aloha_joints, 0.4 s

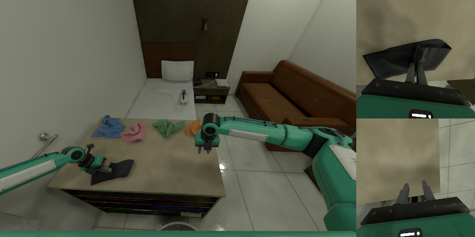R joints 72 40 -86 115 74 -89 77, 493 -137 961, 0 0 -100, -4 -100 0, 36. L joints 28 77 -59 106 92 -53 24, 441 402 842, 5 -40 -91, 10 -91 40, 6. Torso joints 723. Base. Head 0 42. Camera 138 2 1521, 74 0 -67, 0 -100 0
[0.488, 1.345, -1.022, 1.856, 1.613, -0.920, 0.427, 0.06, 1.258, 0.692, -1.509, 2.006, 1.293, -1.547, 1.351, 0.33, 0.723, 0.000, 0.000, 0.000, 0.001, 0.734]

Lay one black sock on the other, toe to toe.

[0.481, 1.344, -1.040, 1.835, 1.638, -0.880, 0.422, 0.07, 1.258, 0.692, -1.509, 2.006, 1.293, -1.547, 1.351, 0.33, 0.723, 0.000, 0.000, 0.000, 0.003, 0.734]
